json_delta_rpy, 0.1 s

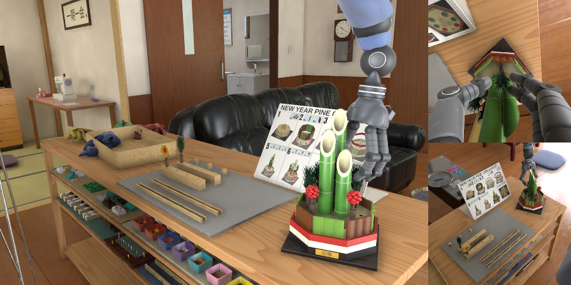R 795 -597 176, -15 7 -99, -40 -92 0, 34, tips 0 -28 176, 15 29 178, -15 28 178. Camera -20 -967 476, 66 71 -25, 73 -69 -4

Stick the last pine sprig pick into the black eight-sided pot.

{"arm": {"grip": 0.26}}
